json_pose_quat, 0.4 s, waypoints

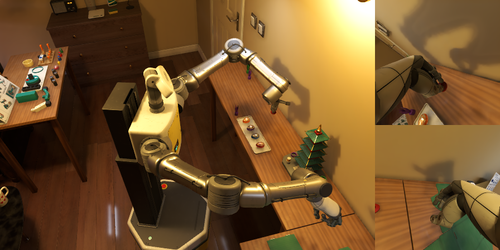R 777 -319 909, 0 1 -100, 93 -38 0, 27, tips 15 29 134, 26 72 135, 7 73 136, -11 43 71. L 617 353 895, 1 9 -100, -18 -98 -9, 2, tips 17 -42 134, 27 -62 135, 7 -59 135, -11 -47 60. Base. Camera 424 -972 1995, -17 71 -68, 98 16 -8
{"right": {"position": [0.777, -0.319, 0.909], "rotation": [0.004, -0.829, -0.559, -0.004], "gripper": 0.027, "thumb": [0.015, 0.029, 0.134], "index": [0.026, 0.072, 0.135], "middle": [0.007, 0.073, 0.136], "ring": [-0.011, 0.043, 0.071]}, "left": {"position": [0.617, 0.353, 0.895], "rotation": [0.046, -0.995, 0.093, -0.002], "gripper": 0.002, "thumb": [0.017, -0.042, 0.134], "index": [0.027, -0.062, 0.135], "middle": [0.007, -0.059, 0.135], "ring": [-0.011, -0.047, 0.060]}, "base": [0.000, 0.000, 0.000]}

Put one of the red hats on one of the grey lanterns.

{"right": {"position": [0.780, -0.332, 0.911], "rotation": [0.003, -0.829, -0.559, -0.004], "index": [0.026, 0.071, 0.135], "middle": [0.007, 0.072, 0.136], "ring": [-0.011, 0.044, 0.071]}, "left": {"position": [0.639, 0.256, 0.907], "rotation": [0.044, -0.992, 0.115, -0.004], "gripper": 0.000, "thumb": [0.016, -0.052, 0.131], "index": [0.025, -0.053, 0.133], "middle": [0.007, -0.056, 0.134], "ring": [-0.011, -0.046, 0.060]}}
